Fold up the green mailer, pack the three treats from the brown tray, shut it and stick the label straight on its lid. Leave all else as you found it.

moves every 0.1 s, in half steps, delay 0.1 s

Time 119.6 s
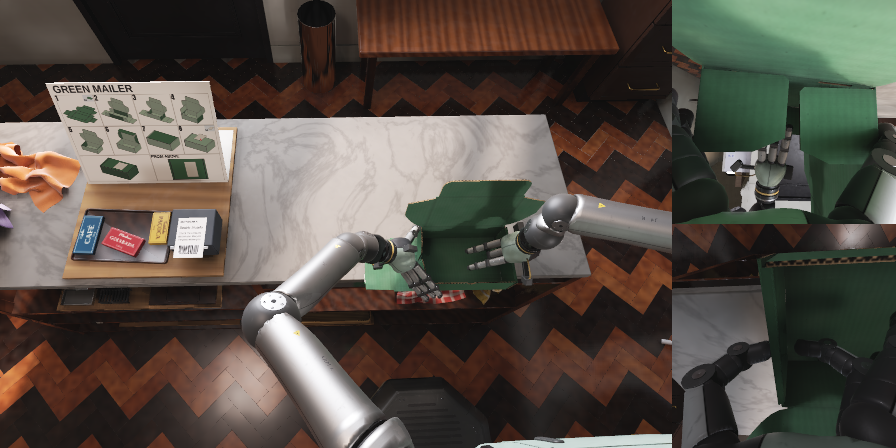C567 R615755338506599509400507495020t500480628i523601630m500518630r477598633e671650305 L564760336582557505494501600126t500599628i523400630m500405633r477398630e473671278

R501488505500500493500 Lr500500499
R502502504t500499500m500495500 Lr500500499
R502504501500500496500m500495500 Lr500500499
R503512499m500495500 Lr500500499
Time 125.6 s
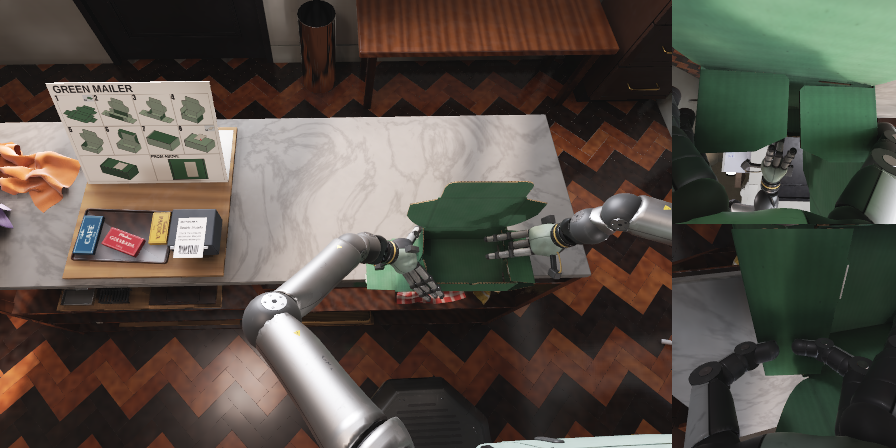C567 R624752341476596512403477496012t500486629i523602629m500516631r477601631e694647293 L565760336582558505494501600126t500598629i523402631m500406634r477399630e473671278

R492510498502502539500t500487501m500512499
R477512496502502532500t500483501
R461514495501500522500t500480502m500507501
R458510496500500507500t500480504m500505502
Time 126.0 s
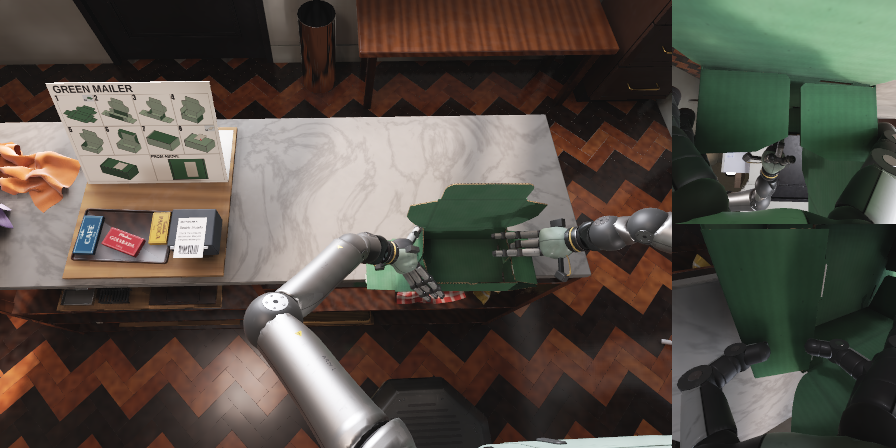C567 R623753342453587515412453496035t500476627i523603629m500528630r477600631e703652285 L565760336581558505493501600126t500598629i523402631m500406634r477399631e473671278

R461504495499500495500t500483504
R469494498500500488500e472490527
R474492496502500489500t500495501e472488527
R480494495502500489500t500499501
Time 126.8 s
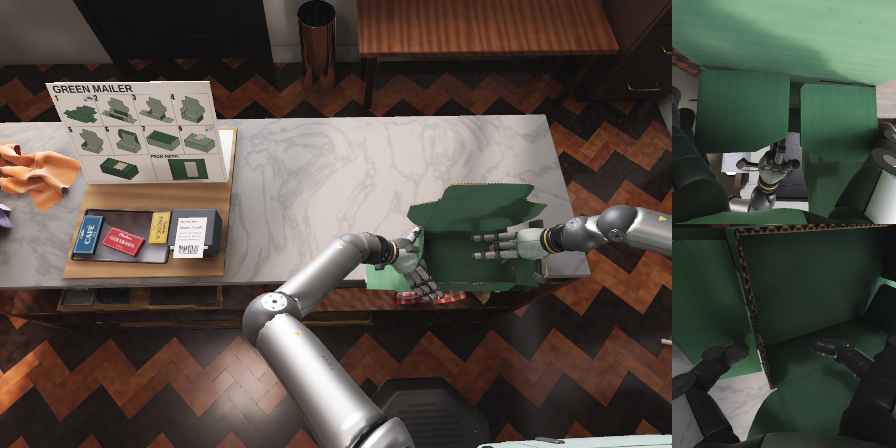C567 R612753341466593516406466495059t500457631i523603629m500533632r477600631e693651294 L565760336582558505494501600126t500598629i523402631m500406634r477399631e473671278

R498520503512502461500t500507501
R507524504513502478500
R517528503514500492500t500504502
R523528504514500499500
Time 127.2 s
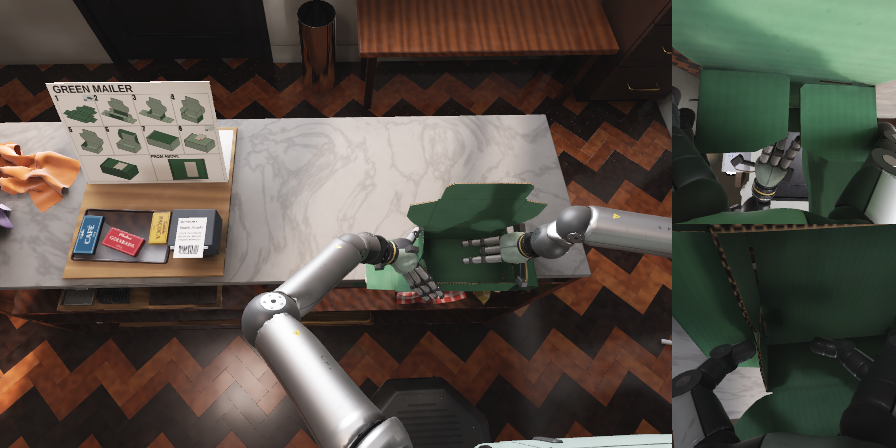C567 R612758342493597525400494495052t500464632i523603629m500533632r477601631e678651302 L565760336582557505494501600126t500598629i523402631m500406634r477399631e473671278

R526524507513500501500
R526518507516500500500e521506489
R525510508518502501500
R526500511518502501500t500499500
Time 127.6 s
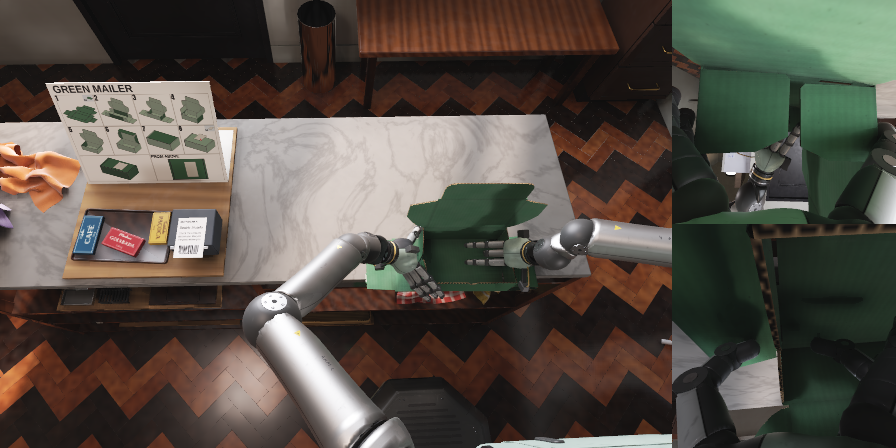C567 R617763343494593535400495494049t500467633i523603629m500533632r477601631e682654300 L565760336582558505494501600126t500598629i523402631m500406634r477399631e473671278

R523496509515500502500t500498499m500499499r500502498
R512496507513500501500t500502496m500495498
R498498503511500502500t500503497m500494499
R488498500t500507497m500491499
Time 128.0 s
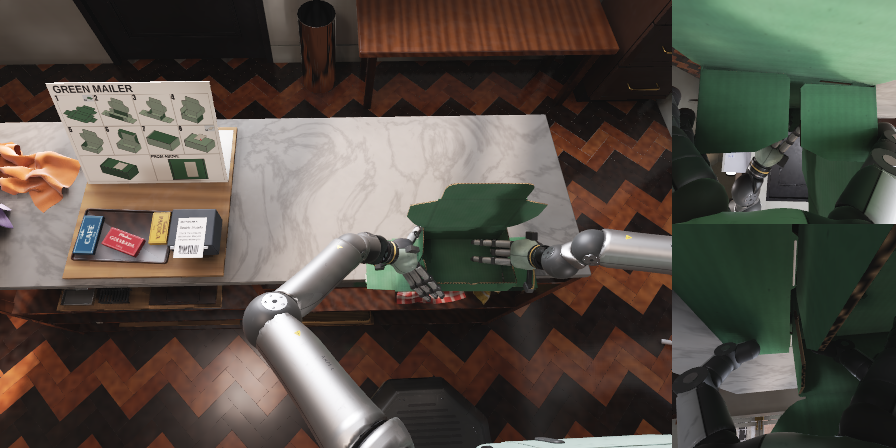C567 R621763346493589546400495495047t500467632i523603629m500532631r477600631e687654297 L565760336582558505494501600126t500598629i523402631m500406634r477399631e473671278

R487500499t500509499m500495500
R485500498m500494500
R487500499t500506500m500494500
R488500497t500507500m500492500
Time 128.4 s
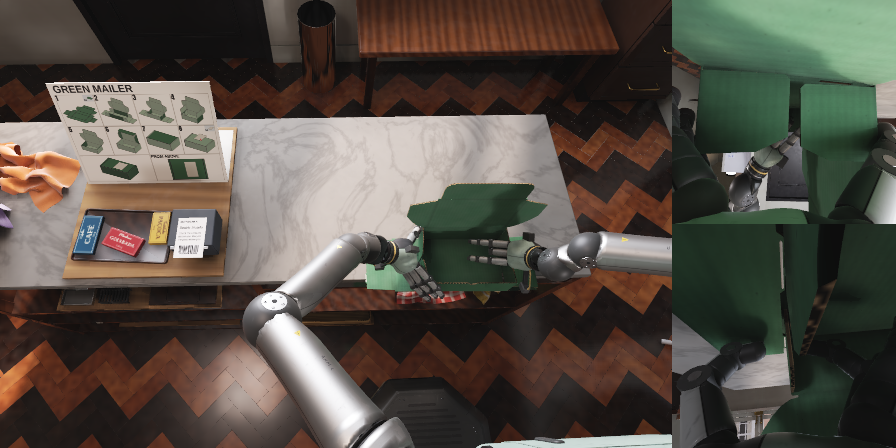C567 R618763346493588548400495495032t500474629i523603629m500525631r477600632e686655298 L565760336582558505494501600126t500598629i523402631m500406634r477399631e473671278

R489500496t500501500m500495500
R490500497t500501500m500495500
R492500498t500502500m500495500
R494500499t500503500m500495500
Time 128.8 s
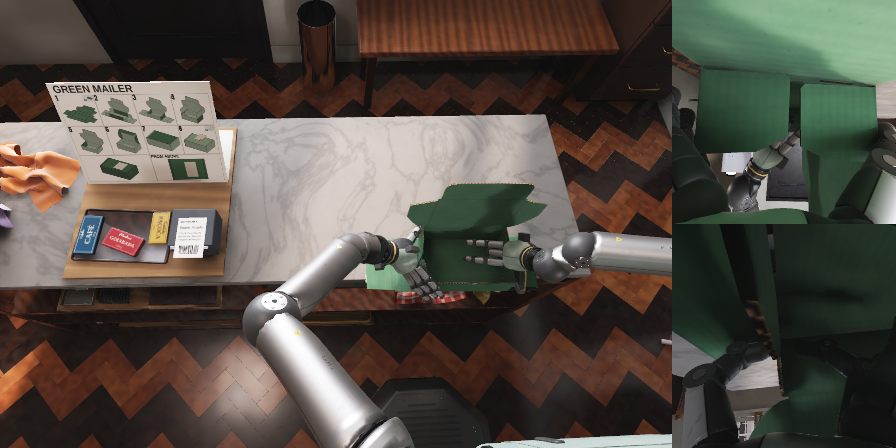C567 R616763346493588548400495495022t500478629i523603629m500518631r477600632e684656298 L565760336582558505494501600126t500598629i523402631m500406634r477399631e473671278

Rt500504500m500495500
Rt500504500m500495500
Rt500504500m500495500
Rt500504500m500495500
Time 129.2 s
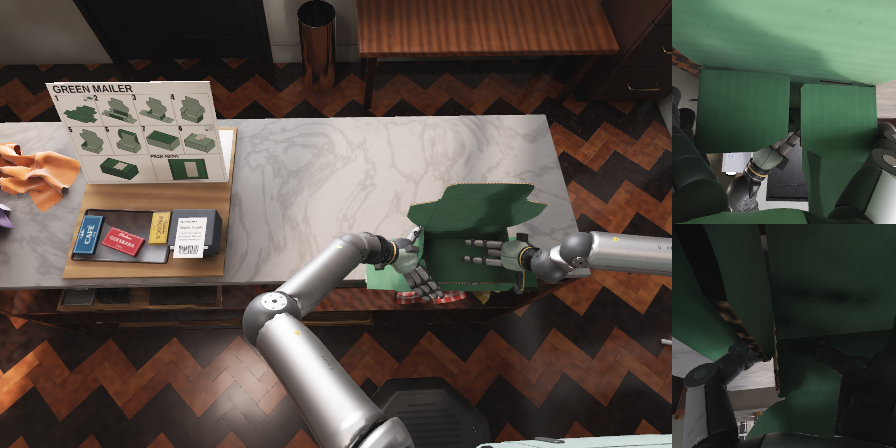C567 R615763346493588548400495495013t500481629i523603629m500512631r477600632e683656299 L565760336582558505494501600126t500598629i523402631m500406634r477399631e473671278

Rt500505500m500495500
Rt500505500m500495500
Rt500505500
Rt500505500
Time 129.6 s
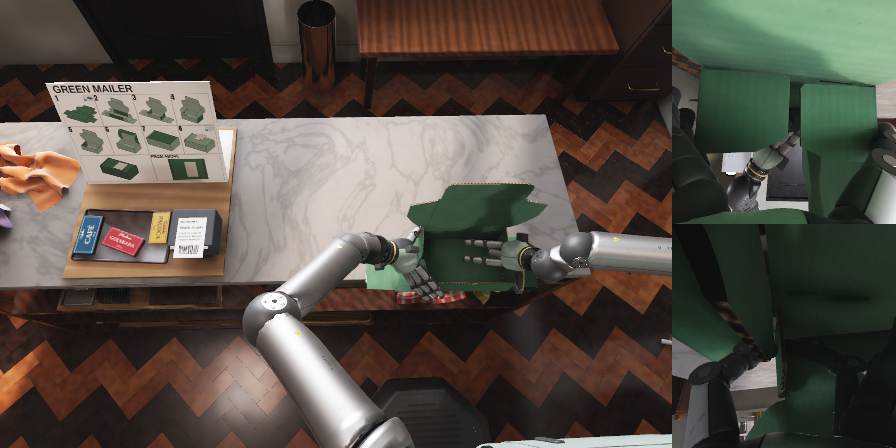C567 R615763346493588548400495495003t500485630i523603629m500507631r477600632e683656299 L565760336582558505494501600126t500598629i523402631m500406634r477399631e473671278

Rt500502498m500497498
Rt500507494i500496504m500486490r500500499
R502498497t500513490i500494505m500478482r500497502
R502498497t500515488m500476479r500494504
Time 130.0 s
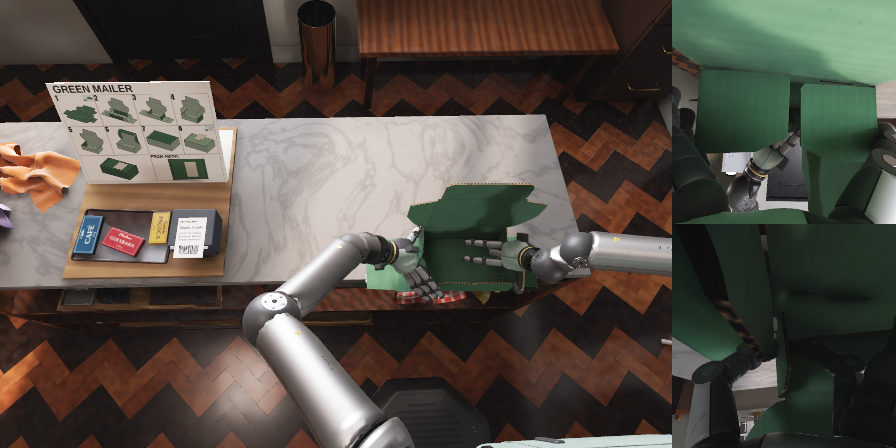C567 R615763346493588548400495495000t500488629i523602629m500505631r477599632e683656299 L565760336582558505494501600126t500598629i523402631m500406634r477399631e473671278

Rt500517488i500494505m500476480r500495504
Ri500494505r500497502
Ri500493505r500499501
Ri500493505r500498501
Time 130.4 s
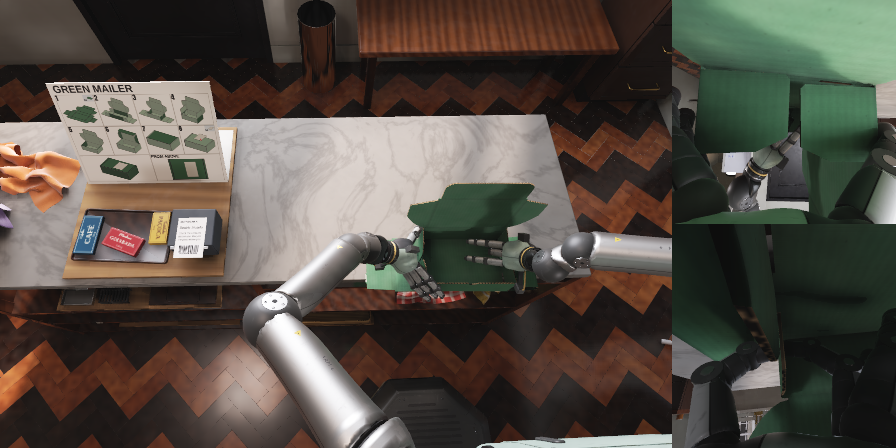C567 R616763346493588548400495495000t500488629i523596635m500503630r477591639e683656298 L565760336582558505494501600126t500598629i523402631m500406634r477399631e473671278

Rt500511493i500498501m500484489r500499500
Rt500502499i500504497m500497499r500501500
Rt500499500i500505496m500501500
hold
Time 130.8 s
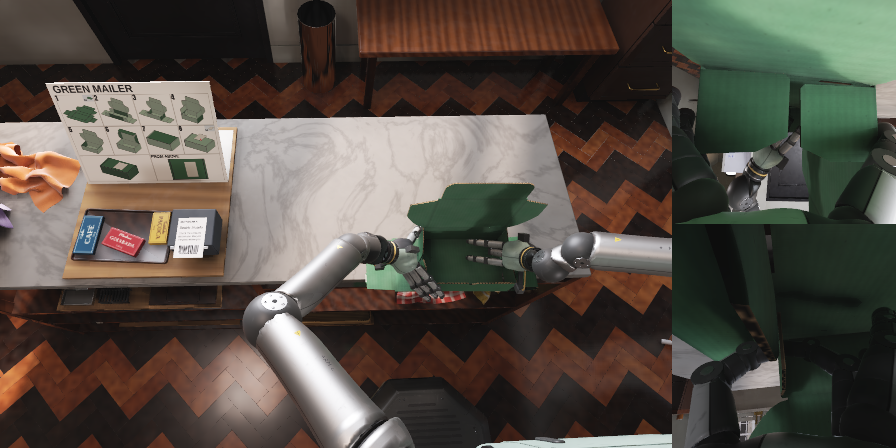C567 R616763346493588548400495495000t500487629i523591639m500503630r477589640e683656298 L565760336582558505494501600126t500598629i523402631m500406634r477399631e473671278

Rt500499499i500502499m500501499
Rt500499499i500500501m500501499
Rt500495499i500500501m500504499
Rt500492500i500503497m500512500r500505497
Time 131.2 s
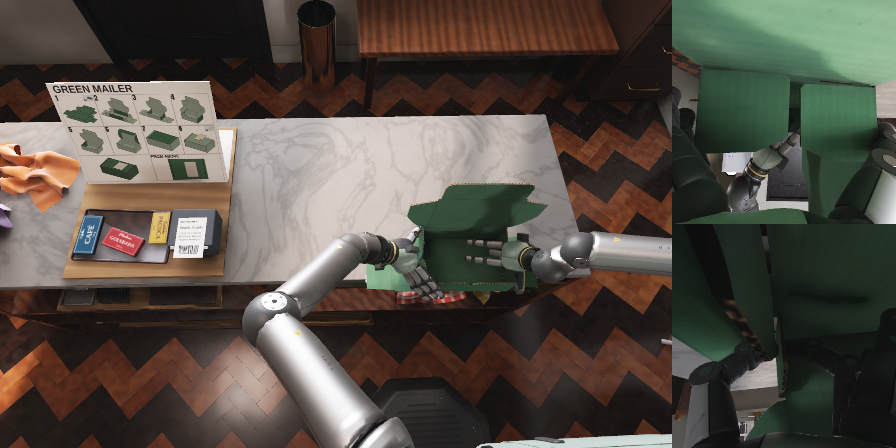C567 R615763346493588548400494495002t500486629i523595635m500505630r477591638e683656299 L565760336582558505494501600126t500598629i523402631m500406634r477399631e473671278

Rt500487501i500506495m500513500r500508494
Rt500488502i500504497r500509493
Rt500490501r500507494
Rt500493501i500504497r500505496
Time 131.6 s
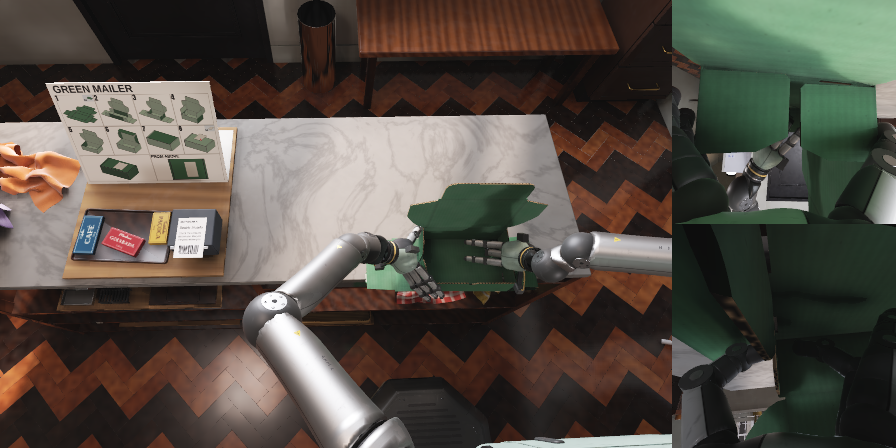C567 R615763346493588548400495495022t500477629i523597634m500517630r477597634e683656299 L565760336582558505494501600126t500598629i523402631m500406634r477399631e473671278

R501494498498500499500t500494501i500504496m500502501r500503497
R502480497492500502500t500495500i500504496m500503500
R503468495486500503500
R503464495484500504500t500500499
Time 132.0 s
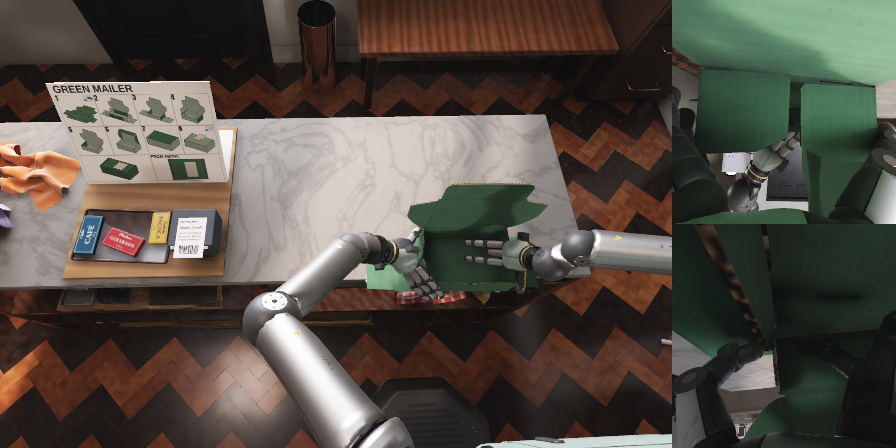C567 R615761346492589545400494495032t500470629i523599633m500520631r477602630e684655299 L565760336582558505494501600126t500598629i523402631m500406634r477399631e473671278

R506460494483498506500t500495499m500506500e509468501
R507448492482498510500
R509438489481498512500t500496500
R510436487482498515500t500499501
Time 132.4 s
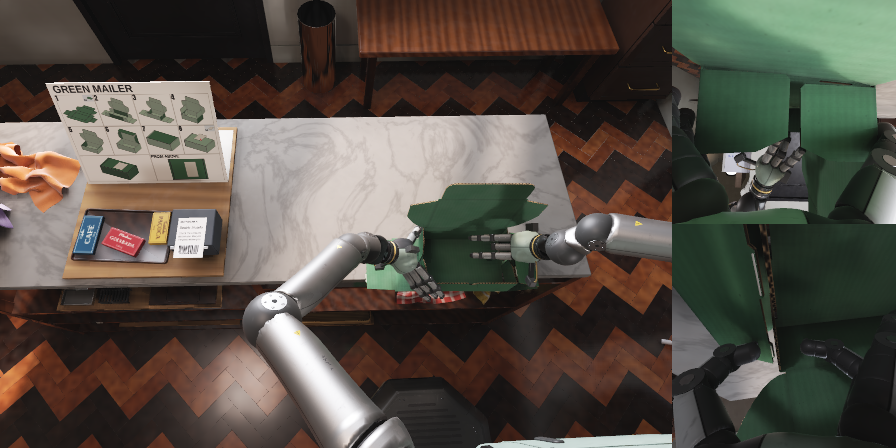C567 R616752344487593534401488495040t500467628i523599633m500524630r477602629e688648298 L565760336582558505494501600126t500598629i523402631m500406634r477399631e473671278

R517436487481496519500t500497505m500506500
R538438483485496526500m500507501
R554440484488498528500t500499503m500506502
R561442483489496531500e575484429
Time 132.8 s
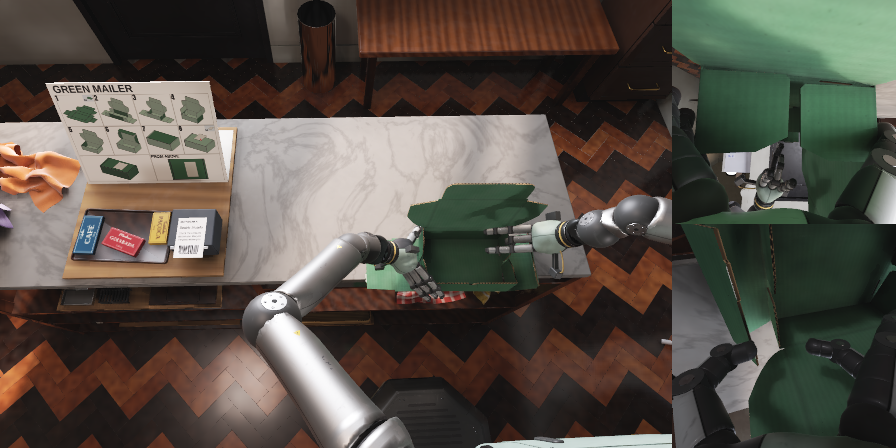C567 R620738341473594521404474495048t500464631i523599633m500530631r477602629e699642290 L565760336582557505494501600126t500598629i523402631m500406634r477399631e473671278

R549452488491496527500t500502499m500501501e555486440
R525476494495498516500t500502498
R505494499
hold
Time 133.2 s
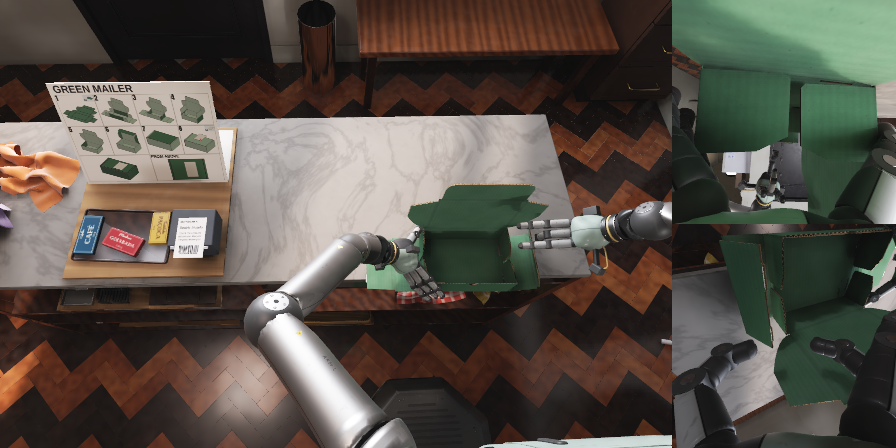C567 R630729338456588515410456495051t500465632i523599633m500533632r477602629e712639278 L566760336582558505494500600126t500598629i523402631m500406634r477400631e474671278

hold
R520504491499504513500t500497504m500503504
R540506484498508527500t500493509m500507509
R551506481498508531500t500491513m500508512
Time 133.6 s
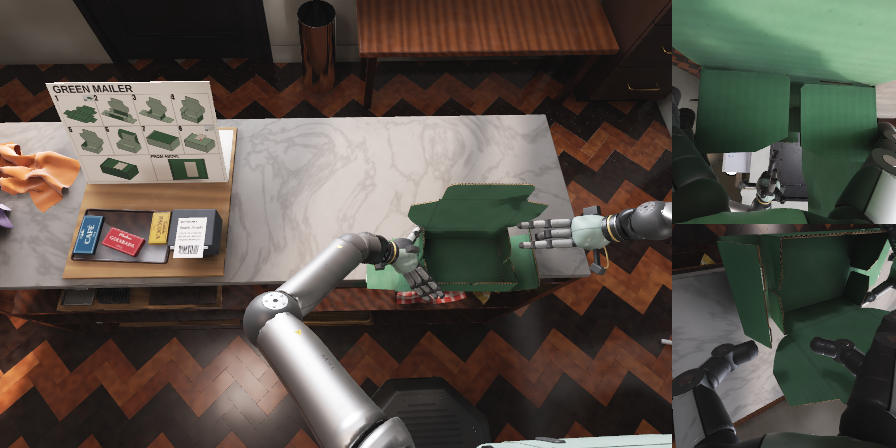C567 R633729338450585515413450497053t500464632i523599633m500535634r477602629e716642271 L565760336582557504494501600126t500598629i523402631m500406634r477399631e474671278

R547508484498506531500t500496508m500501502
R531526491499504529500t500499501m500500501
R515542498501502526500t500499502m500502503
R508548498501500522500t500495503m500508506
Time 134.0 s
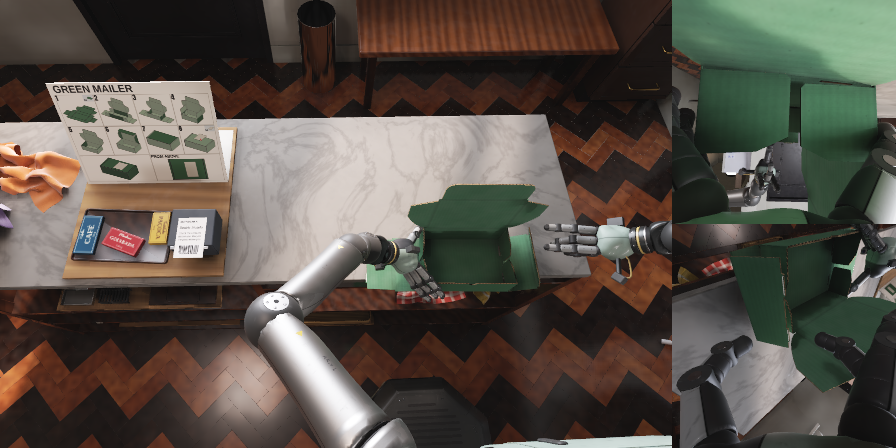C567 R641732335434574516425433501063t500458642i523599633m500538640r477602629e721645263 L566760336582558505494500600126t500598629i523402631m500406634r477400631e474671278

R506548494501500522500t500500498m500500499
R493544496501500514500t500501500m500500501
R480538498500500507500t500498501m500502501
R474536501501500505500t500492503m500509504
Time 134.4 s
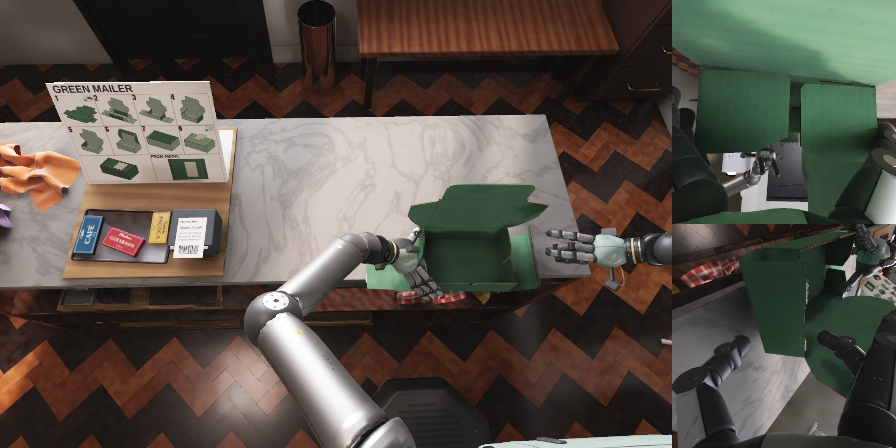C567 R641743335424563516436423501068t500456642i523599633m500541643r477602629e720651263 L566760336582558505494501600126t500598629i523402631m500406634r477399631e474671278

R474538501t500500501m500500501
R461530500501502503500t500499501m500501501e480520530
R449518500t500497500m500502500e480514530
R447500499t500492501m500508501e484514519
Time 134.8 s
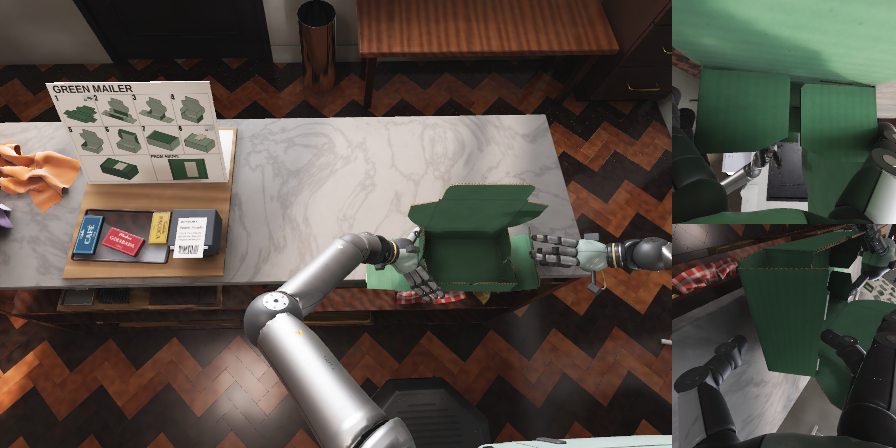C567 R635751335422561516439421501076t500452644i523599633m500546646r477602629e716656268 L566760336582558505494501600126t500598629i523402631m500406634r477399631e474671278

R453486497t500489500m500510500e489504514
R467478497t500488500m500512500e494496510
R480474498t500496500m500499499
R483474497t500498500m500499500
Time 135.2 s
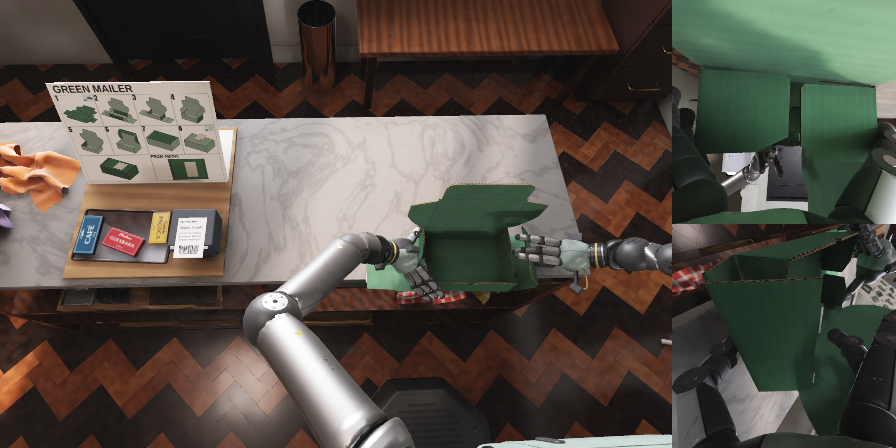C567 R625749335422561517439421501095t500443645i523599633m500556647r477602629e714657271 L565760336582558505494501600126t500598629i523402631m500406634r477399631e473671278

R482476499m500498500
R479478499t500498500m500503500
R481484500t500502500m500499500
R479488499499498497500t500509501i500503497m500490501r500499501
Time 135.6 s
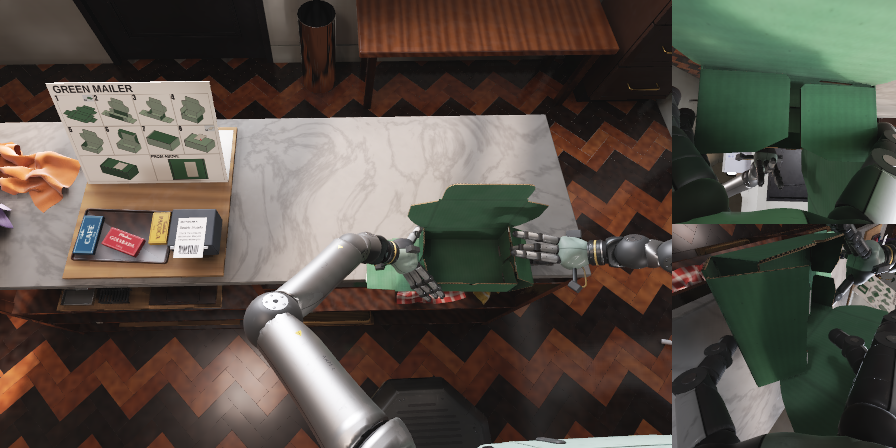C567 R621744335422561517439421501098t500440645i523599633m500555647r477602629e714656271 L566760336582558505494500600126t500598629i523402631m500406634r477399631e474671278

R479492497500498496500t500518501i500500499m500477500r500495504
R478498498501500491500t500518501i500498501m500478500r500494505
R479504499500500488500t500511500i500498501m500490499r500494505
R484510500499500483500t500505500i500501499m500501500r500495504
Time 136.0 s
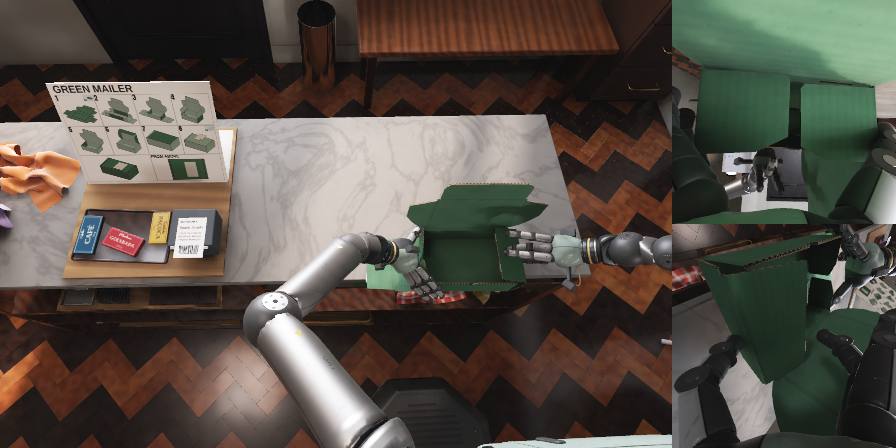C567 R616743335426565517435424501067t500451646i523594636m500536647r477598633e712655274 L565760336582558505494501600126t500598629i523402631m500406634r477399631e473671278

R491516499499500478500t500503500i500504497m500504500r500496503
R496518500500500477500t500504500m500501500r500498501
R498518499500500477500t500506499i500505496m500498499
R494518499500500477500m500497499r500501499
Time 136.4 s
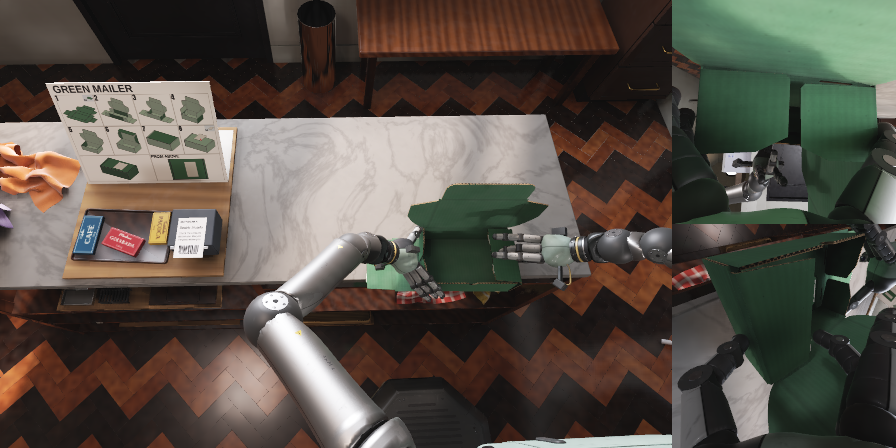C567 R615747336436576516424435501066t500454646i523596635m500538647r477594636e708654279 L566760336582558505494501600126t500598629i523402631m500406634r477399631e474671278

R489518498500500477500t500505499i500502498m500497499
R489516498500500477500t500504500i500503498m500497499r500502499
R493510500501500479500
R496504500501500487500t500503500m500498499
